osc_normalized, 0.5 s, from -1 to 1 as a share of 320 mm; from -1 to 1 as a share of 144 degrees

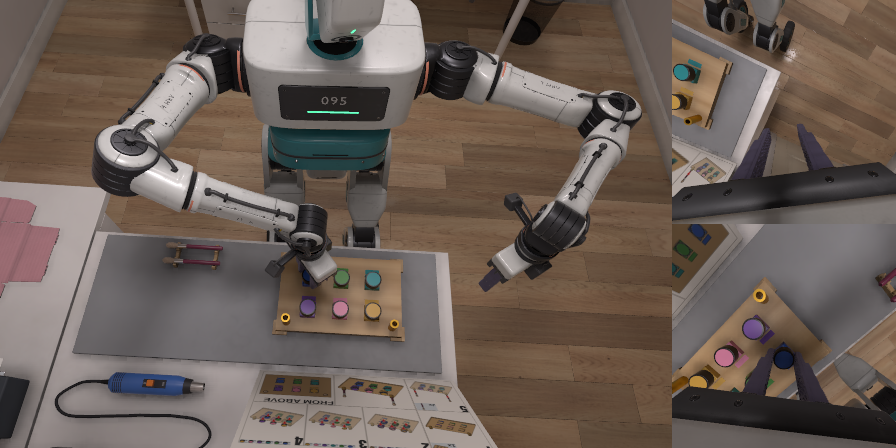R 386 -46 55, 1 0 -100, -82 -57 0, 36. L 418 350 130, 0 0 -100, -50 87 0, 49. Base. Camera 706 -34 989, -43 5 -90, 2 100 5

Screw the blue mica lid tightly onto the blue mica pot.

[0.000, 0.001, -0.001, -0.002, 0.001, -0.138, 0.20, 0.000, 0.000, 0.000, 0.000, 0.000, 0.000, 0.24, 0.000, 0.000, 0.000]
